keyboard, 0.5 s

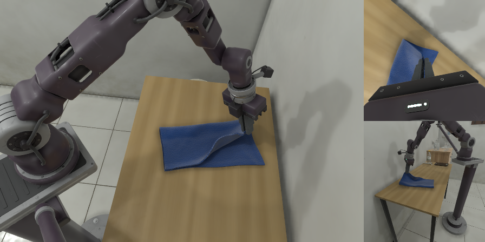R 220 633 410, 30 95 -11, 64 -28 -72, 6. Camera 1502, 3 83 56, 100 -3 0

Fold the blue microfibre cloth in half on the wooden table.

> d10 f8 s17 k2 q4 l2
